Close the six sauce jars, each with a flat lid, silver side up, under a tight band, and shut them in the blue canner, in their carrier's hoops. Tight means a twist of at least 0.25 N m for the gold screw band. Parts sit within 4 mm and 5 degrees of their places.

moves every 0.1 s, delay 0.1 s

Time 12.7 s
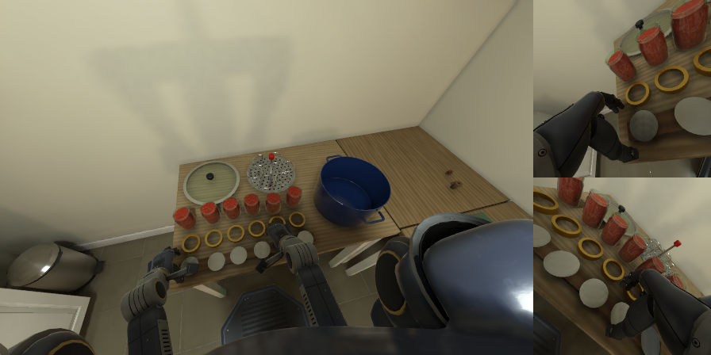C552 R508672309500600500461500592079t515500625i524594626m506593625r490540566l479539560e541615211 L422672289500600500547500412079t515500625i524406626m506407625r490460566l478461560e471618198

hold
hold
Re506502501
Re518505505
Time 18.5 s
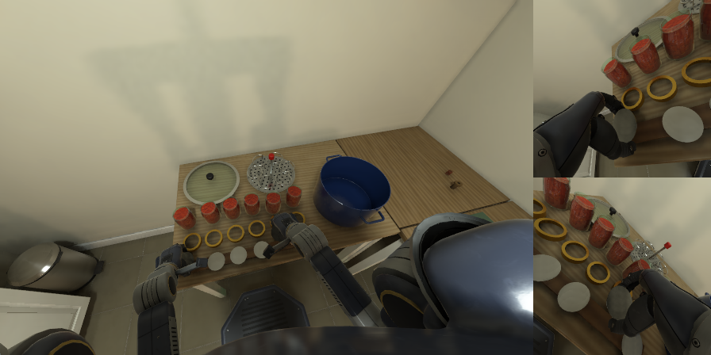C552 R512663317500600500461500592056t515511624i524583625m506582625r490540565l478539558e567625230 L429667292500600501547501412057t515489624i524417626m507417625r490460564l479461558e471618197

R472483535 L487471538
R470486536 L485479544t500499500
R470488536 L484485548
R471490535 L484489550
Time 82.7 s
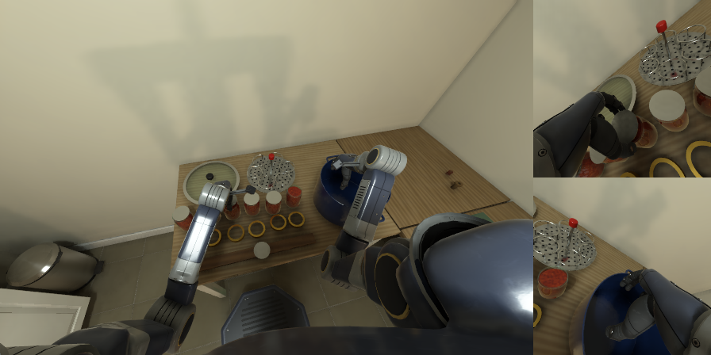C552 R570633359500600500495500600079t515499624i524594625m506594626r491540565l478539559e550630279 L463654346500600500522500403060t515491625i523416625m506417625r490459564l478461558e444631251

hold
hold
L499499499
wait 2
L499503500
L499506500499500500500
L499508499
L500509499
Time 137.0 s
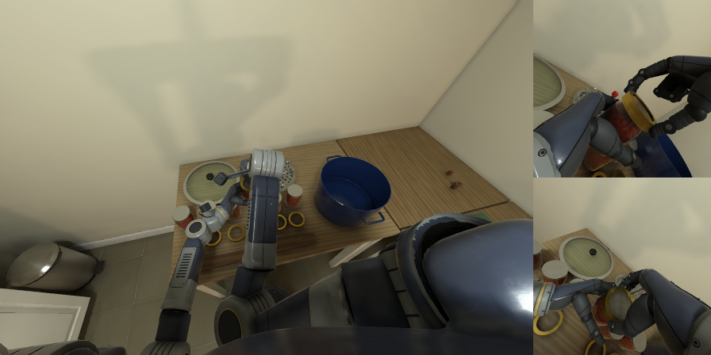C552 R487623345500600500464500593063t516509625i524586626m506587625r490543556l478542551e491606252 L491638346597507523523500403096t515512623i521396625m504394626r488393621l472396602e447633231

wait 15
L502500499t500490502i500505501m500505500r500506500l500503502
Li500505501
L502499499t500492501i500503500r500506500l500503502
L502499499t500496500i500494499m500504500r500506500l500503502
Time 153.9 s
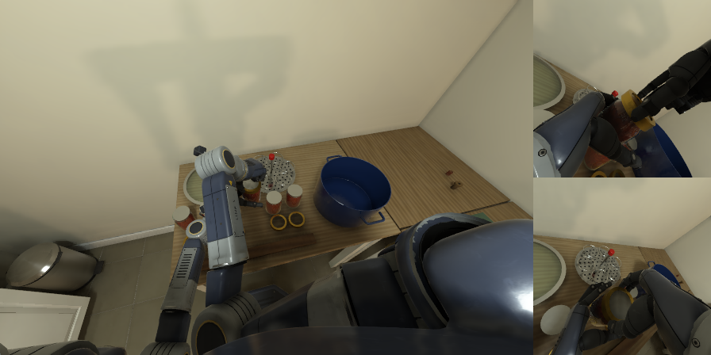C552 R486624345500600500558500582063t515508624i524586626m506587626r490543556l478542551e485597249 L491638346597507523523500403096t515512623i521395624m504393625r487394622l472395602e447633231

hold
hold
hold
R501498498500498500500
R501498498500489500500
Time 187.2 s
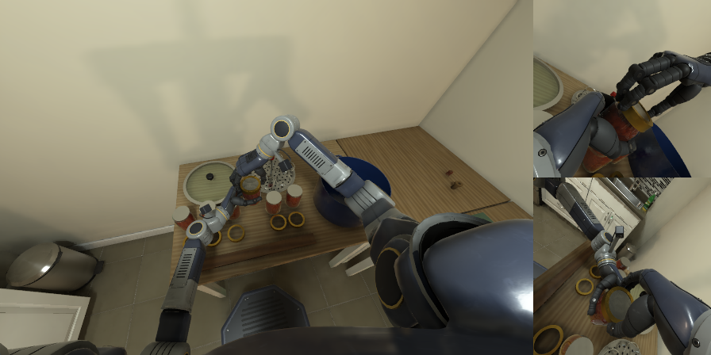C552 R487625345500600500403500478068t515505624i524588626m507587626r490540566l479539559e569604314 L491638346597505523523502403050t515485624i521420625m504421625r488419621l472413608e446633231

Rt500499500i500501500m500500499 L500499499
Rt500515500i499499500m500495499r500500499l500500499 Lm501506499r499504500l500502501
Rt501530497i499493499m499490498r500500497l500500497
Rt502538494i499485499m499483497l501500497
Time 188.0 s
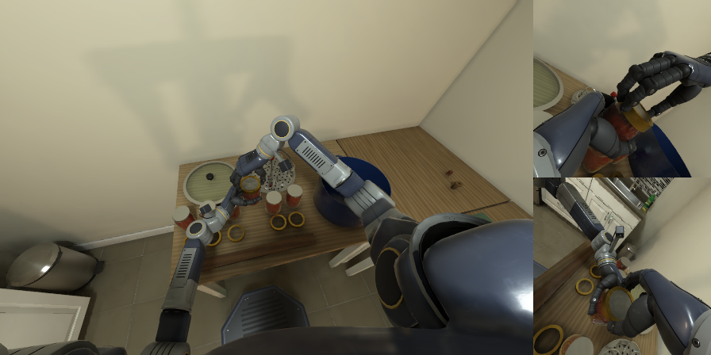C552 R487625345500600500403500478063t515507625i524586625m506586625r490540561l479540556e570604314 L491638346597506523523502403050t516485624i521420625m504421625r487419622l472413609e446633231

Rl500500498
R500499499500507500500r500501497l500500498
R500500499500519500500
R500500499500533500500r500501498l500501498
R500500499500544500500
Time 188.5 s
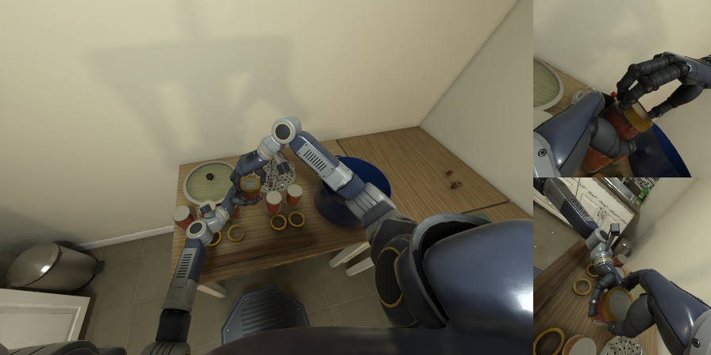C552 R487625345500600500400500491063t515507624i524585625m506586625r490541558l479540553e571606312 L491638346597506523523502403050t516485624i521420625m504421625r487419622l472413609e446633230

R500499499500550500500 Lt501478496
R500500499500551500500r500501499l500501499
R500500499500551500500
R499499500500552499500e476505504
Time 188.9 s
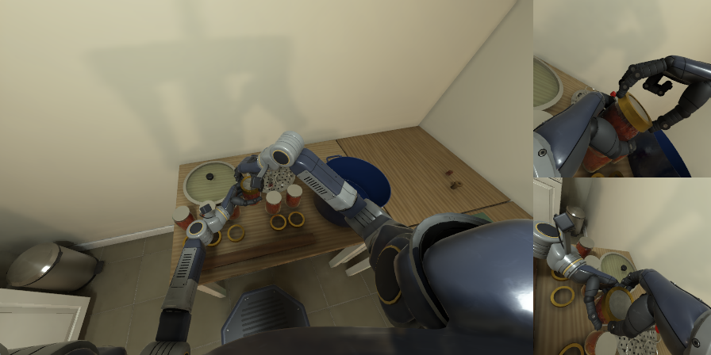C552 R487625345500600500425500566063t515508624i525585625m506586625r490542557l478541551e567615303 L491638346597506523523502403050t515485624i521420625m504421625r486419622l472413609e446633231

R500499500500552499500r499501499
R500500500501552500500
R500500499501543500500e467495512
R500499499500525499500
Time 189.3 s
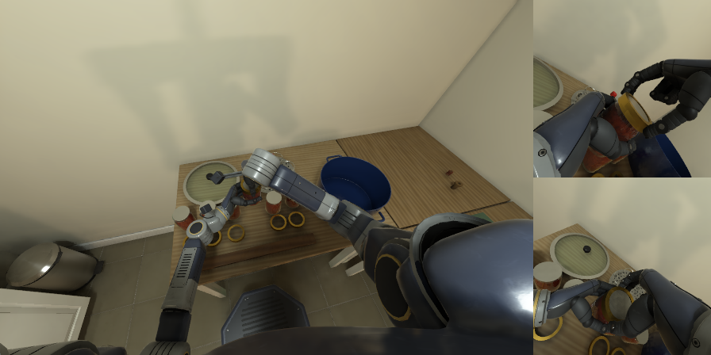C552 R487625345499600500485500599063t515507624i525585625m506586625r490542556l478542551e556616306 L492638346597506523523502403050t515485624i521420625m504421625r486419622l472413609e446633231

R501498499500512499500
R502499499500509500500
R501499499500509500500
R500499499500508500500
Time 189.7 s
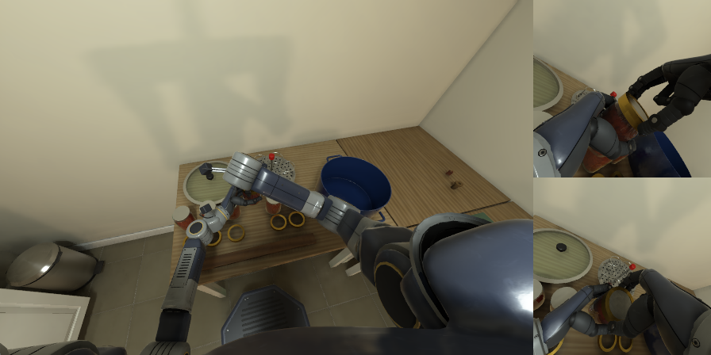C552 R487625345500600500512500599063t515507624i525585625m506586625r489543556l478542551e550614309 L492638346597506523523502403050t514485624i521420625m504421625r486419622l472413609e446633231

R493496499501506502500e501481518
R494496498501507501500e515448545
R504500499500510499500e517441545 Lr501504499
R508501500499511499500t507535494i497483499e506467522
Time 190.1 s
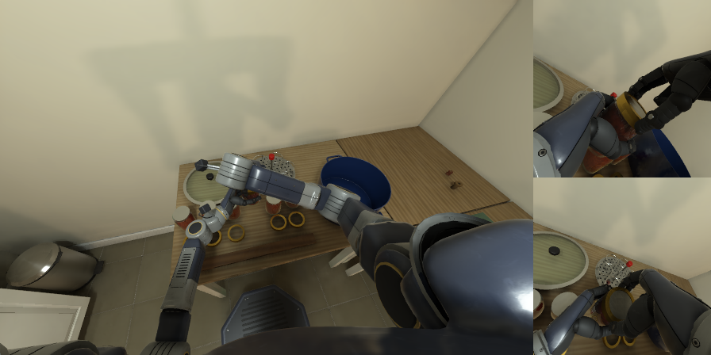C552 R485625345499600501523499597063t512508624i525585625m506587625r489543556l478542551e552604318 L491638346597505523523502403049t515485624i521420625m505422625r487419622l472413609e446633231

R504499499499510500500e497484509
R501499498499509500500e496482510
R500499498500516500500e491463518
R501500499500529500500e481443522
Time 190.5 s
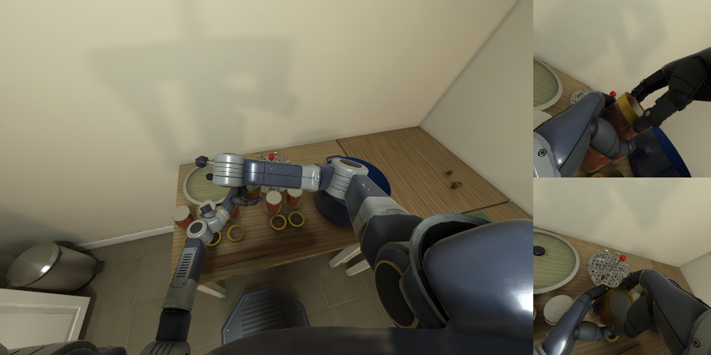C552 R487625345500600500537500593063t513507624i524585626m507586625r489543556l478542551e552591326 L492638345597506522522502402049t514485624i521420625m504422625r487420621l472413608e446633231

R501499500500538500500t508536493e471442516
R501498500500540499500e470454508 Lt504479497i500511499m500502499
R501498499500537499500t511537493e474466503 Lr500503500l501505501
R502498498500524499500
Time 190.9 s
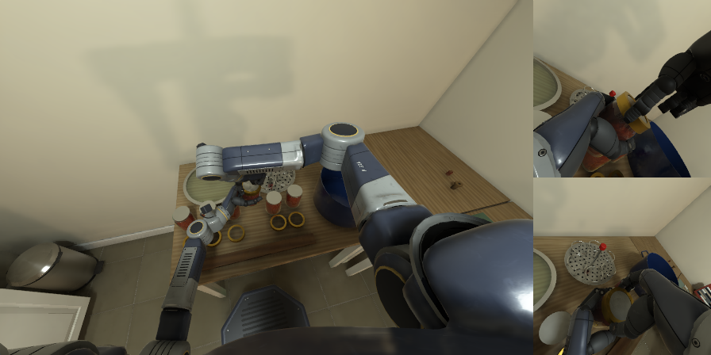C552 R487626345499600500576500565063t510507624i525583626m507586625r489543556l478542551e542569333 L492638345598506521521502402043t515482623i521423625m504425625r487422621l472411608e446633231

R502498498500510499500t514537493e492496499
hold
Rt516537493i496486498 Lt501480497r500503499
Lt501484498i500508499r500502500l500503501
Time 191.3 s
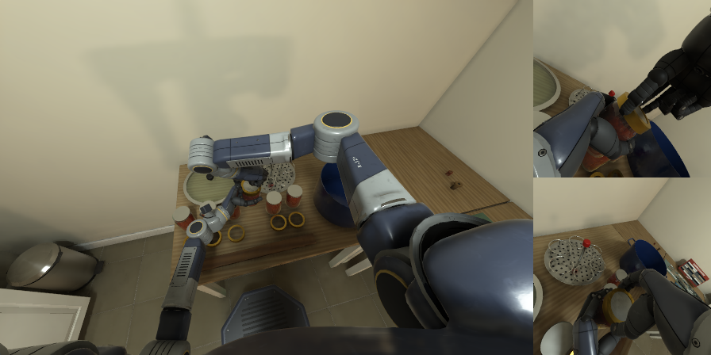C552 R487626345500600500587500549062t509507624i525583626m508586625r489543556l478542551e539564333 L492638345598505520520503402045t516484623i521422625m504425624r487423621l473412608e446633231

R501499498500503500500t517538493 Lt500494500i500503500m500501500r500501500l500501500
Lt501500500i500499500m500499500r500499500l500499500
Lt500502500i500498500m500498500r500498500
Rt504538493m499484496 Lt500503500i500497500m500496500r500496500
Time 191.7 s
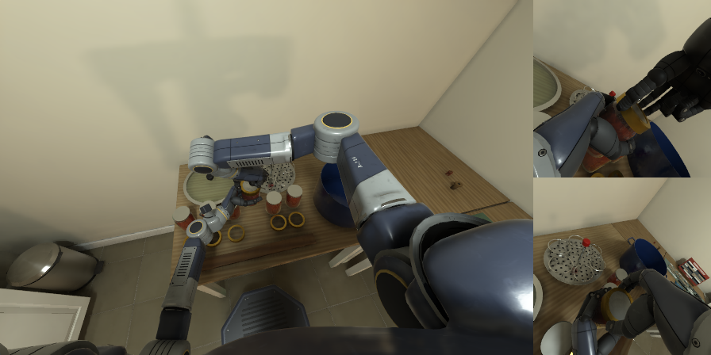C552 R487626345499600500588501548062t521506624i523584626m506584625r489543556l478542551e539565333 L492638346598505521521502402047t516485623i522421625m504424625r487422622l472411608e446633231

Rt499538493 Lt500503500i500497500m500496500r500496500l500495499
Rt496537493i499484498 Lt500511501i500490500m500486500r500489500l500491498
Lt500519501i499480500m500480501r501482500l500487495
Rt495536493m502484496 Lt500521499i499479499m500478500r501479499l500490495
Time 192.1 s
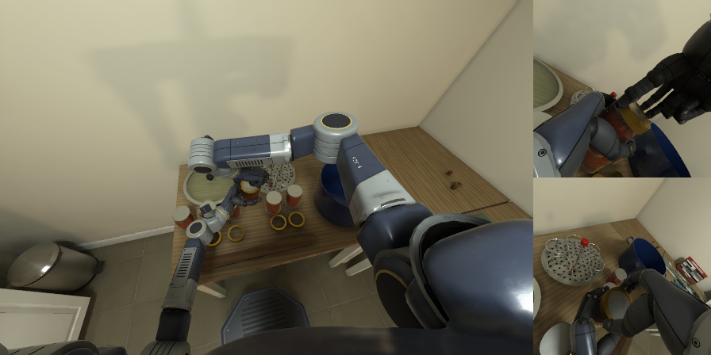C552 R487626345500600500588500547062t524507624i522585626m504584625r489543556l478542551e539565333 L491638346597506523523502403060t516491624i522415625m504417625r487416622l472405607e446633231

Li500489499m500485500r500487499
Rt496536493 Lt500507499i500496499r500492500
hold
hold
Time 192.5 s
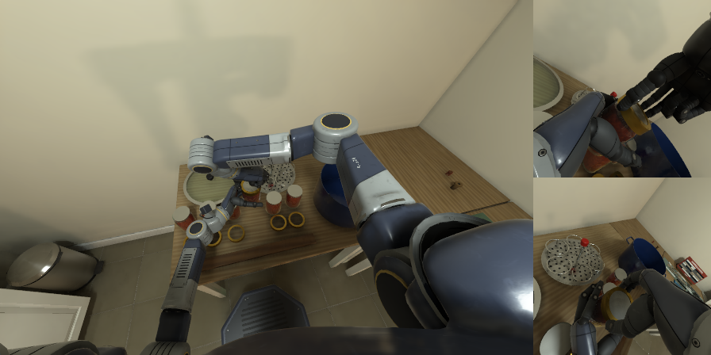C552 R487626345500600500588500547062t519507624i523585625m505585625r489543556l478542551e538565333 L491638346597506523523502403096t515511623i521395624m504395625r488395621l473397603e446633231

Ll499498499
Rt499536493i499484498m501481496
hold
hold
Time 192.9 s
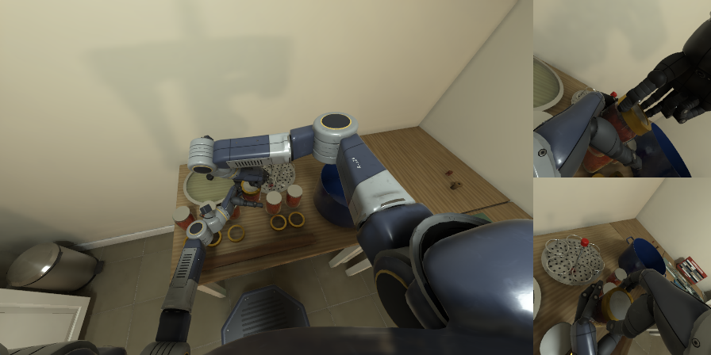C552 R487626345500600500588500547062t516508624i523585625m506586625r489543556l478542551e538565333 L491638346597506523523502403096t515512623i521394624m504394625r488393622l472396602e446633231

hold
hold
hold
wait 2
Rt500536493i499484499
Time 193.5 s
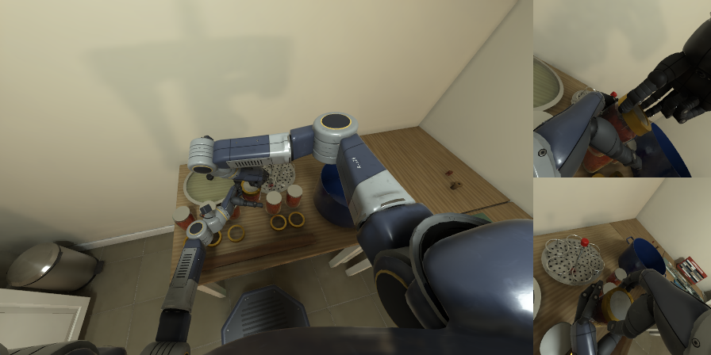C552 R487626345500600500588500547062t515508624i524585625m506586625r489543556l478542551e538565333 L491638346597506523523502403096t515512623i521394624m504394625r488393622l472396602e446633231

hold
hold
hold
hold
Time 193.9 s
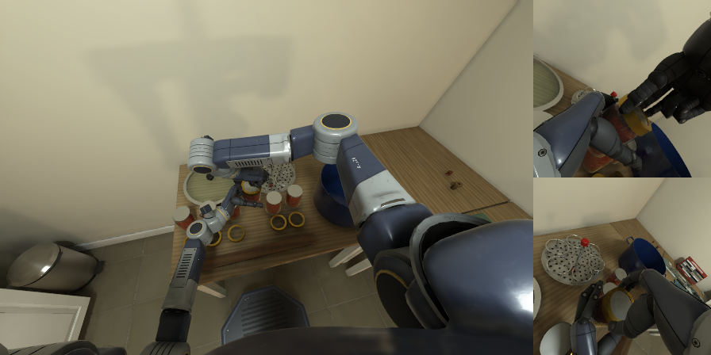C552 R487626345500600500588500547062t514508624i524585626m507586625r489543556l478542551e538565333 L491638346597506523523502403096t515512623i521394624m504394625r488393622l472396602e446633231

hold
hold
hold
hold
hold
hold
Rt503535494
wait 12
Rt504536493
hold
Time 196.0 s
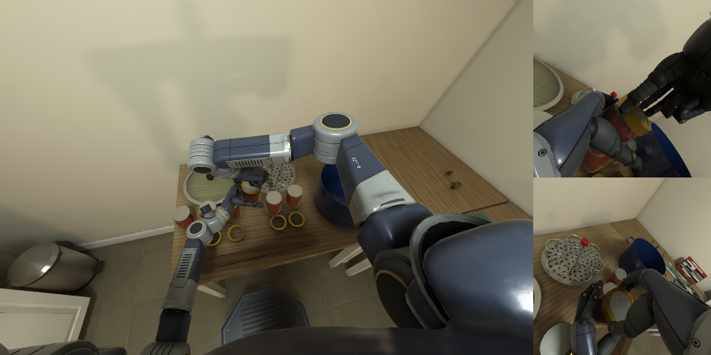C552 R487626345500600500588500547063t514508624i524584626m507586625r489543556l478542551e538565333 L491638346597506523523502403096t515512623i521394624m504394625r488393622l472396602e446633231

hold
hold
L500499499
L496499498
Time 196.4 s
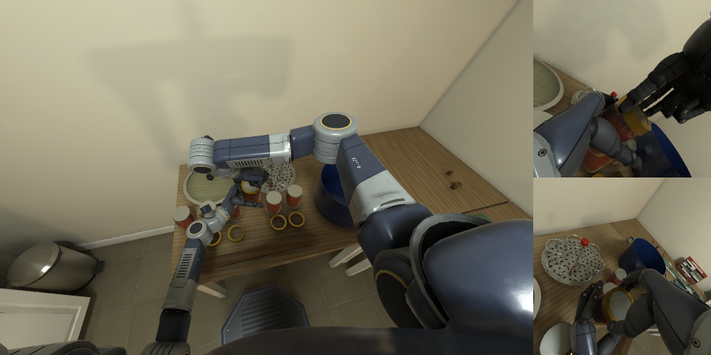C552 R487626345500600500588500547063t516508624i524584626m507586625r489543556l478542551e538565333 L491638346597506523523502403096t515512623i521394624m504394625r488393622l472396602e446633231

L490499496
L481498494
L473497492
R503498503500498500500e502495501 L464496489
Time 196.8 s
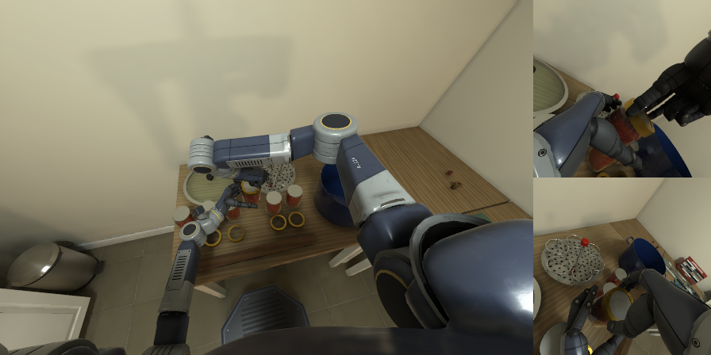C552 R487626345500600500588500547063t516508624i524585626m507586625r489543556l478542551e538565333 L485638344597506523523502403096t515512623i521394624m504394625r488393622l472396602e447633229

R507498509500495500500e507488502 L457495488
R512496517500491499500e514477503 L457492490500500500500
R517494525500487499500e520471502 L461488493499499500500
R524494535500482499500e529473501 L467484496e500501509
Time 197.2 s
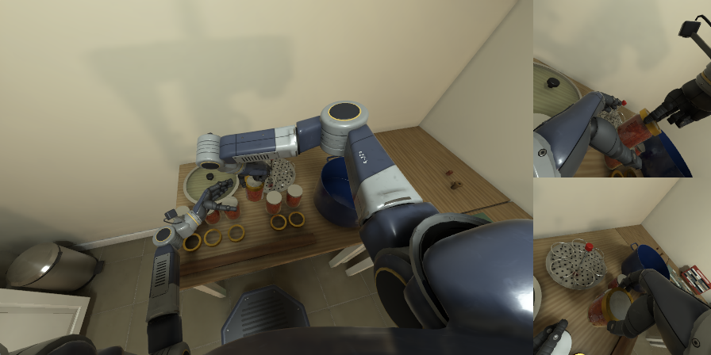C552 R491625351501600500583499556062t516508624i524585626m507586625r489543556l478542551e542559333 L467635340597506524524502403096t515512623i521394624m504394625r488393622l472396602e449633229

R528494543500478499500e537479499 L473482497499499501500
R530494547500476499500e542490497 L480485497
R531493549501474500500 L485487498500499500500
R532491549501474500500t501536493 L489491499
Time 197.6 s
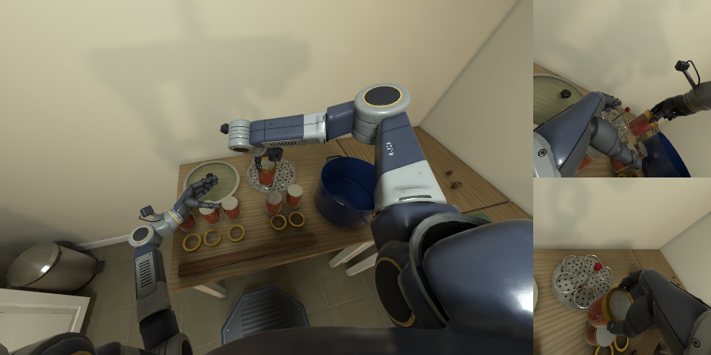C552 R503624370502600500559499580063t516508624i524585626m507586625r489543556l478542551e557551333 L455628339597507525525500403096t515512623i521394624m504394625r488393622l472396602e449633231

R532490549502474499500 L493493499
R531492550502473499500e535498489 L497496498500500500500
R531497549502473500500e529502490
R529508546502475500500e523513492
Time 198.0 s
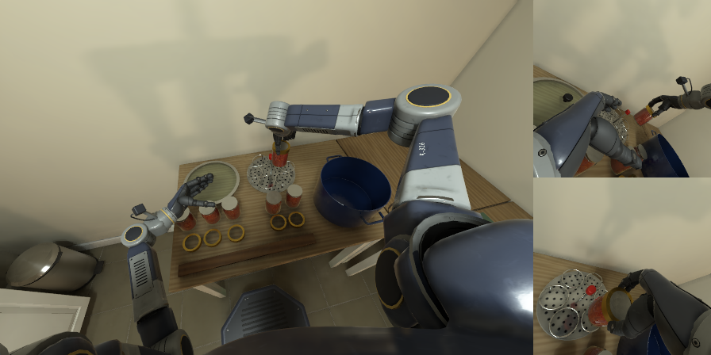C552 R517621393504600502522497597062t515508624i524585626m507586625r489543556l478542551e574549329 L453626339596507526526500403096t515512623i521394624m504394625r488393622l472396602e448633233

R526520540502476500500e516524495
R518530528502478501500e509527498
R509535515502482501500e505529498
R502532505501487501500e499524500
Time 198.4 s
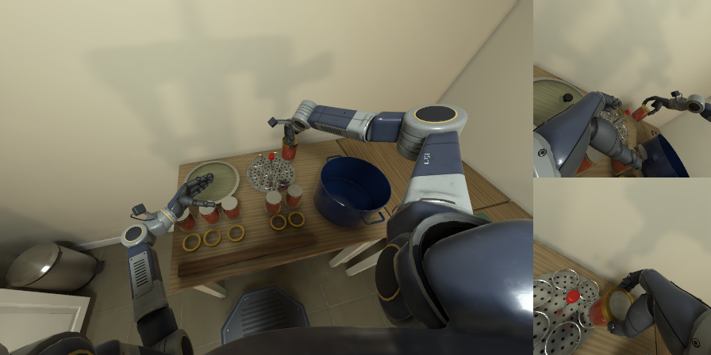C553 R527632408503600504488496599062t515508624i524585626m507586625r489543556l478542551e582557326 L453626339596507526526500403096t515512623i521394624m504394625r488393622l472396602e448633233

R498526500501492500500
R497516498
R497510497
R499502498500500501500
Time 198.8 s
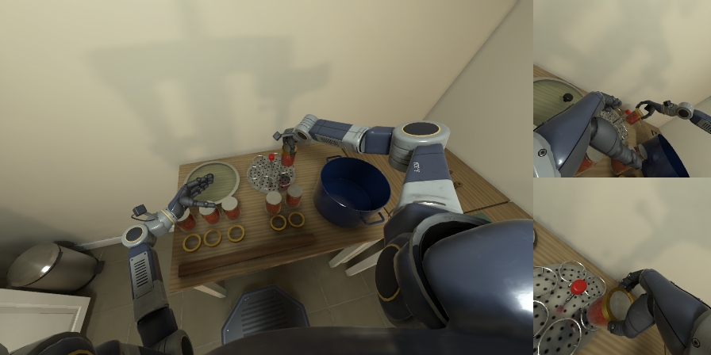C552 R527643409502600506477495597062t515508624i524585626m507586625r489543556l478542551e582566325 L453627339596507526526500403096t515512623i521394624m504394625r488393622l472396602e448633233

R500500497
R500499498 L500499499
hold
hold
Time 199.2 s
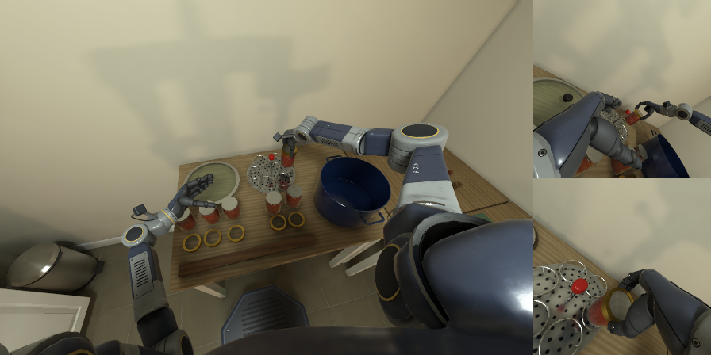C552 R527645409502600505477495597062t515508624i524585626m507586625r489543556l478542551e582567325 L453627339596507526526500403096t515512623i521394624m504394625r488393622l472396602e448633233

hold
hold
hold
R499496498
hold
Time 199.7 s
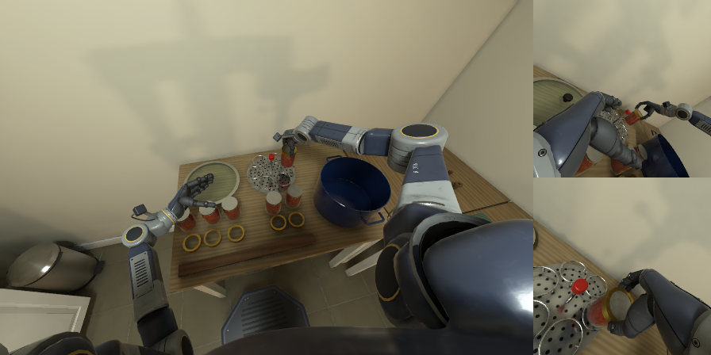C552 R527645409502600505477495597062t515508624i524585626m507586625r489543556l478542551e582567325 L453627339596507526526500403096t515512623i521394624m504394625r488393622l472396602e448633233

hold
hold
R500501499500500499500
R500506500
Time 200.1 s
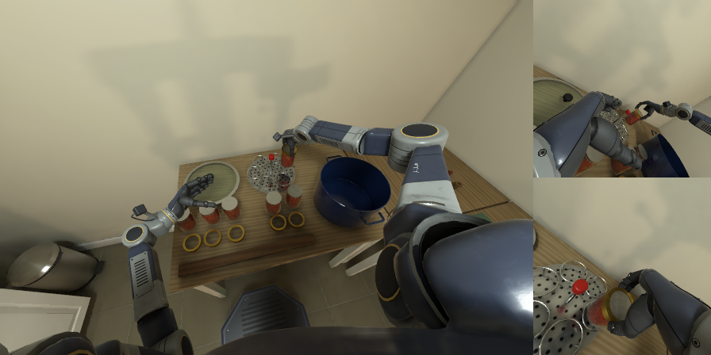C552 R527644409502600505477495597062t515508624i524585626m507586625r489543556l478542551e581567325 L453627339596507526526500403096t515512623i521394624m504394625r488393622l472396602e448633233

R500512499500500498500
R500517499500500498500
R499518498
R499516498e492509503
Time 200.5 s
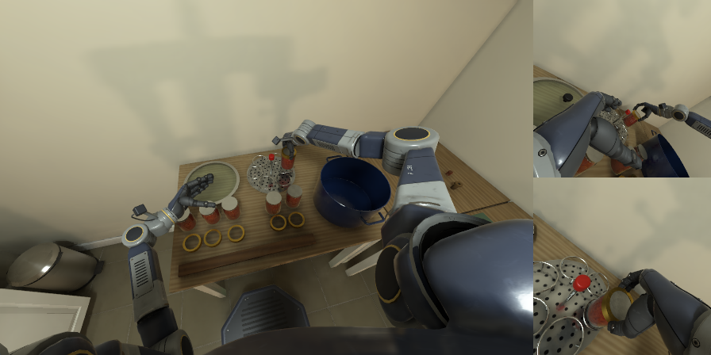C552 R527650409504600505477496597062t515508624i524585626m507586625r489543556l478542551e579570326 L453627339596507526526500403096t515512623i521394624m504394625r488393622l472396602e448633233

R500514498t503535493i497484498e493507502
R500510499
R499506498
R499502498
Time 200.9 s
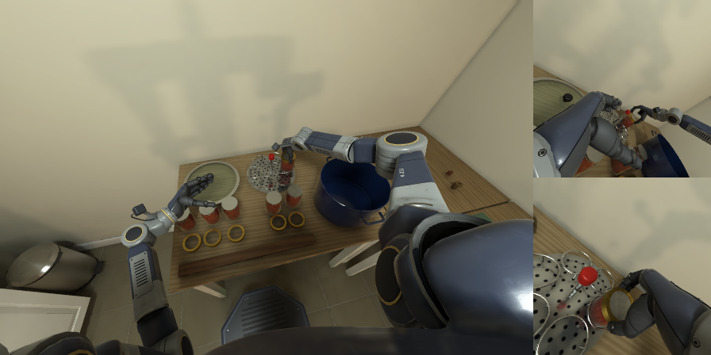C553 R527657409504600505477496597063t515508624i524585626m507586625r489543556l478542551e577573326 L453626339596507526526500403096t515512623i521394624m504394625r488393622l472396602e448633233

R499499499
hold
hold
hold
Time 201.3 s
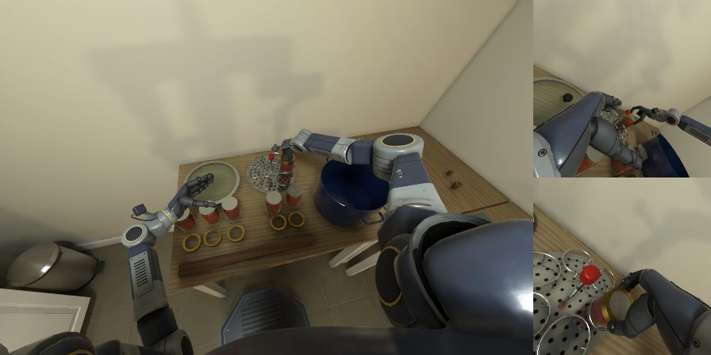C552 R527658410504600505477496597063t516508624i523585625m507586625r489543556l478542551e577574326 L453626339596507526526500403096t515512623i521394624m504394625r488393622l472396602e448633233

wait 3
R500499498t500518499i499492500m500490499
Rt499500500i500499500m500499500
R500498498t500499500i500502500m500501500
Rt500498500i500503500m500503500
Rt501498500i500504500m500504500
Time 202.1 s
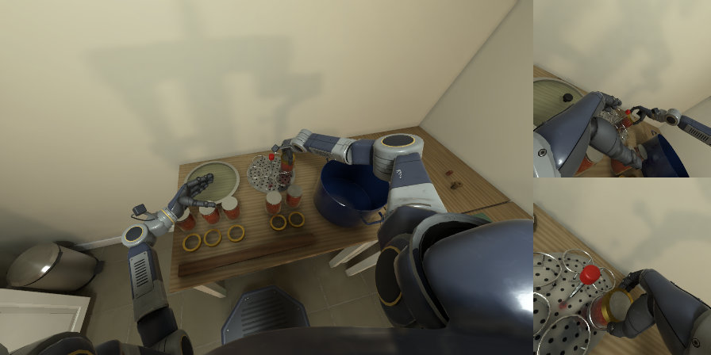C552 R527658410504600505477496597066t515505624i524586626m506587625r489543556l478542551e577574326 L453626339596507526526500403096t515512623i521394624m504394625r488393622l472396602e448633233

Rt500492499i500507500m500508500r500499502l500499501
Rt500489500i500511500m500511500r500498506l501497503
Rt499492500i500508500m500507500r500499504l501498505
Rt500498500r500499503
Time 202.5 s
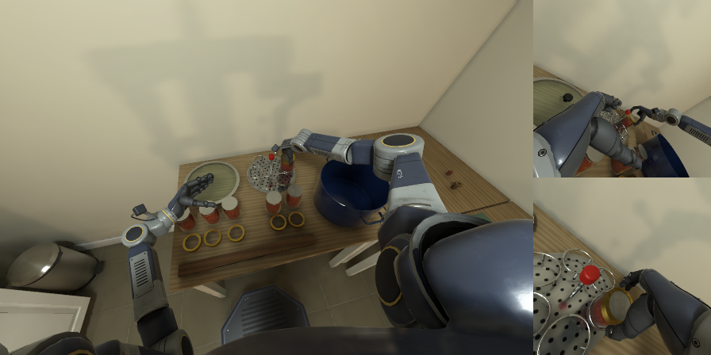C552 R527658410504600505477496597087t516495624i524597626m506597626r490541559l478540553e577574326 L453626339596507526526500403096t515512623i521394624m504394625r488393622l472396602e448633233

Rt500501500r500499505l500500502
Rl500501503
Rr500500504
R500496499l501500502
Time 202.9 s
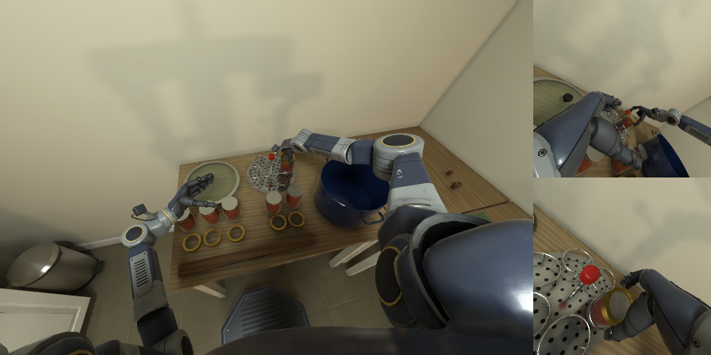C552 R527658410504600505477496597088t515495624i524598626m507598626r490540564l478539556e577574326 L453626339596507526526500403096t515512623i521394624m504394625r488393622l472396602e448633233

R500490498
R501482492500501500500l500500501
R501476482500503500500l500500501
R502477468499509500500e518480495
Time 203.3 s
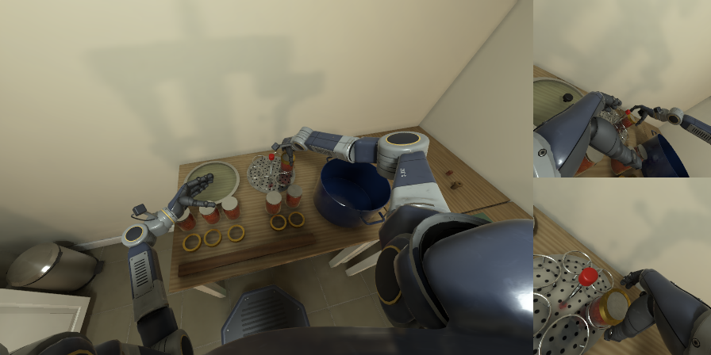C552 R527653407504600505478496598088t515495624i524598626m507598626r490540566l478540559e581570325 L453626339596507526526500403096t515512623i521394624m504394625r488393622l472396602e448633233

R504482453498518501500e520484492
R505487442499524501500e519494490
R505489437499526501500e515499491
R506492435499527502500e510503493
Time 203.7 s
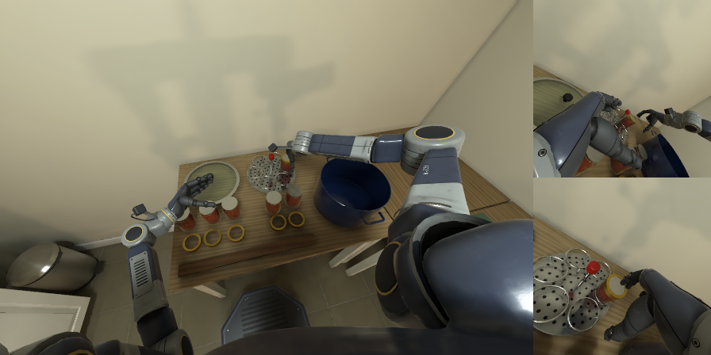C552 R529646390504600503502497600088t515495624i524598626m506598626r490540566l478540559e588566322 L453626339596507526526500403096t515512623i521394624m504394625r488393622l472396602e448633233

R506493434498527502500e505507495
R505496434498526501500e502512497
R505500435499526501500e497518499
R506512440499523501500e495525498
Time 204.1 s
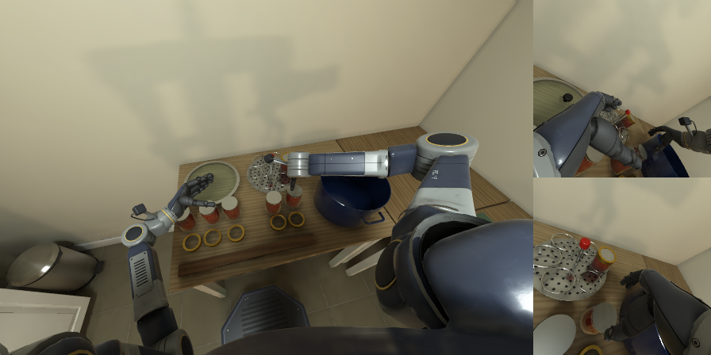C552 R531643358501600501545498589088t515495624i524598626m506598626r490540566l478540559e592570319 L453626339596507526526500403096t515512623i521394624m504394625r488393622l472396602e448633233

R506528449498516500500e494530496
R504540463498508500500e493530495
R501544480499503500500e492526496
R499541491e491521497
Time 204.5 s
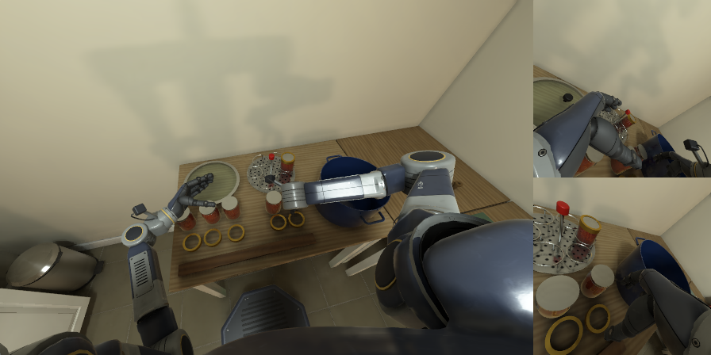C552 R533653340500600500562500579088t515495624i524598626m506598626r490540566l478540559e591580317 L453626339596507526526500403096t515512623i521394624m504394625r488393622l472396602e448633234

R499534496e492516498
R499525498e494511499
R500515498
R500507498
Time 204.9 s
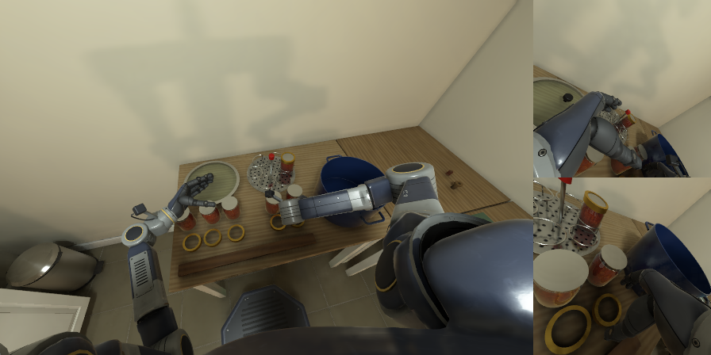C552 R533669338500600500562500578088t515495624i524598626m506598626r490540566l478540559e587587316 L453626339596507526526500403096t515512623i521394624m504394625r488393622l472396602e448633233

R500503499
hold
hold
hold
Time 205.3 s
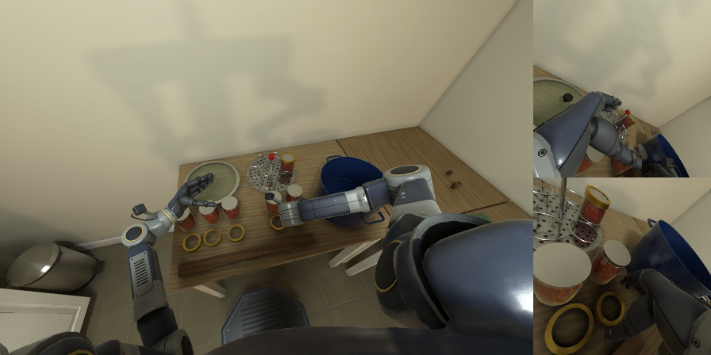C552 R533671338500600500562500578088t515495624i524598626m506598626r490540566l478540559e587589316 L453626339596507526526500403096t515512623i521394624m504394625r488393622l472396602e448633233

hold
hold
hold
R500500499
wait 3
R501504499
R501510500
R501515500
